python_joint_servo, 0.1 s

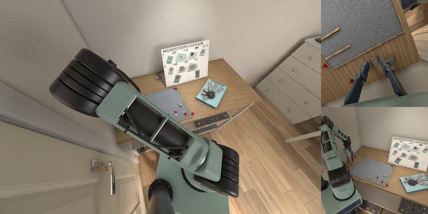R joints -81 52 -26 96 31 40 113, 271 466 56, 0 0 -100, -96 -29 0, 40. Torso joints 430. Base. Camera -14 150 730, 50 11 -86, 22 -98 0
arm.servo_j([-1.417, 0.900, -0.445, 1.668, 0.545, 0.704, 1.971])
arm.gripper.move(0.040)
torso.move(0.430)
base.move(0.000, 0.000, 0.000)

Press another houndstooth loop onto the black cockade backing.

arm.servo_j([-1.409, 0.907, -0.434, 1.673, 0.554, 0.684, 1.960])
